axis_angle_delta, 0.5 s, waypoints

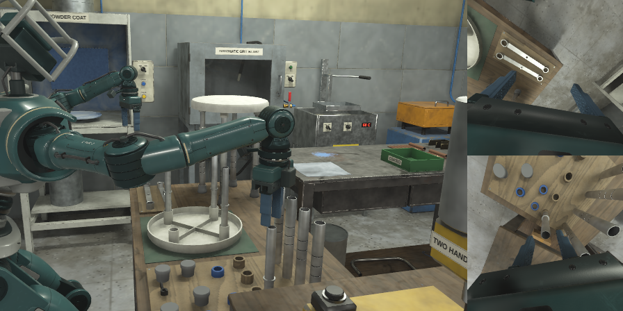R 398 -638 255, 0 0 -100, 92 40 0, 44. L 485 332 293, 0 0 -100, 0 100 0, 110. Base. Camera -176 -1268 607, 58 78 -25, 81 -59 2

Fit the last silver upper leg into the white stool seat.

right position: 0.0 -0.1 -6.8; rotation: -0.96 -0.19 -0.19 0.2
left position: 0.0 0.0 0.0
